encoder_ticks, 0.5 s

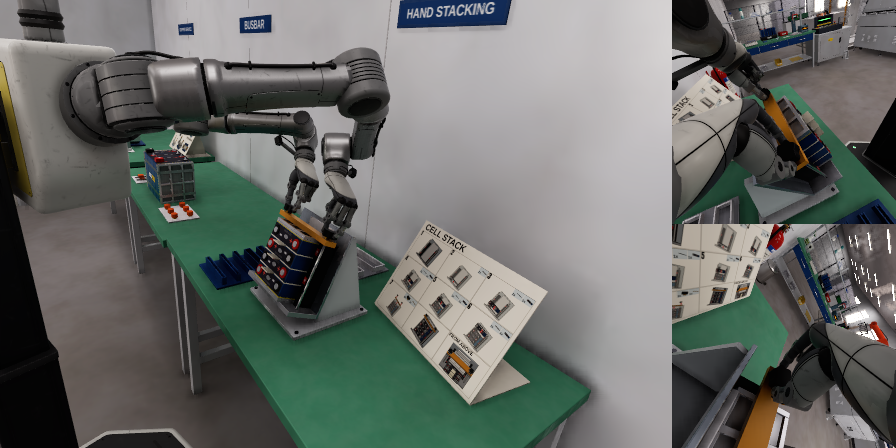R joints 88 54 -111 81 -77 101 -40, 521 -322 279, -40 12 -91, -33 -95 2, 18, tips 15 27 134, 18 74 135, 7 48 68, -12 47 60. L joints 75 10 -60 57 112 -85 -46, 581 -119 279, -39 12 -91, 33 94 -2, 18, tips 15 -28 134, 16 -75 135, 7 -49 68, -11 -47 60. Torso joints 884. Base. Camera -231 -896 682, 74 55 -38, 62 -78 7
3049,2659,790,2970,1167,3195,1588,18,15,27,134,18,74,135,7,48,68,-12,47,60,2896,2167,1365,2698,3324,1081,1523,18,15,-28,134,16,-75,135,7,-49,68,-11,-47,60,884,0,0,2048

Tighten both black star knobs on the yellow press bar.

3036,2643,787,2924,1221,3233,1672,2,18,50,127,19,51,127,7,48,68,-12,47,60,2914,2111,1396,2577,3340,986,1368,2,15,-52,127,20,-52,128,7,-48,68,-11,-47,60,884,0,0,2048
